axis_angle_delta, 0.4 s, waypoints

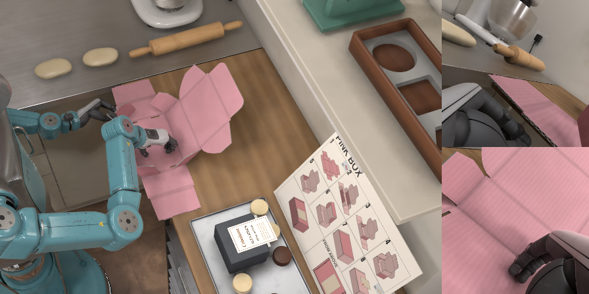R 482 58 928, 2 7 -100, 100 -2 2, 50, tips 15 14 124, 21 79 125, 4 79 125. L 420 254 877, 83 -50 -26, -52 -86 0, 0, tips 13 -45 123, 21 -49 125, 3 -48 124. Base. Camera 242 -851 2353, 25 50 -83, 93 -37 6

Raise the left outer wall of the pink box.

right position: -0.1 -0.1 -0.3; rotation: 0.19 0.89 -0.42 0.2; gripper: 5.0; thumb: 0.0 0.0 0.1; index: 0.0 0.0 0.0; middle: -0.1 0.0 0.0
left position: 0.7 0.0 -0.1; rotation: -0.03 0.95 0.31 0.1; thumb: 0.5 -2.1 -1.0; index: -0.2 1.5 -0.7; middle: 0.1 0.5 -0.3
base: 0.0 0.0 0.0
